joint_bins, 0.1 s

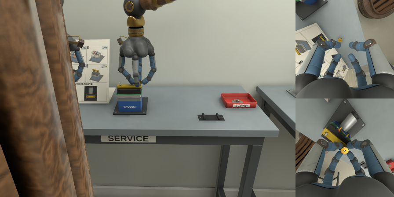R joints 51 94 -108 110 87 -72 158, 637 -252 136, 0 0 -100, -15 -99 0, 28, tips 0 -24 177, 23 0 177, 0 24 177, -24 -1 178. L joints 28 93 -103 105 89 -77 88, 632 30 165, 0 0 -100, -98 -19 0, 44, tips 0 32 179, 31 0 179, 0 -32 179, -32 0 179. Torso joints 415. Base. Camera -231 -221 465, 90 -7 -43, -9 -100 -2

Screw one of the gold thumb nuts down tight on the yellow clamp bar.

129 128 129 129 128 127 92 50 128 128 128 128 128 128 128 128 128 127 128 128 128 128 128 128 128 128 128 58 128 128 128 128 128 128 128 128 128 128 128 128 128 128 128 128
